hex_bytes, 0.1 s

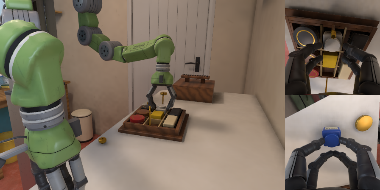R -141 270 300, 6 99 8, -74 0 67, 30, tips 19 -24 146, 18 22 147, -18 7 146, -18 -4 146. L 81 270 816, -3 99 -10, 97 0 -22, 47, tips 18 32 147, 18 -32 147, -18 -32 147, -18 32 146. Base. Camera 333, 0 26 97, 100 0 0

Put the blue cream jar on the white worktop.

8037FF819800800800E0B8008008008008008008008008008008008008008008008008008009F9800800800800800800800800800800800800800800800
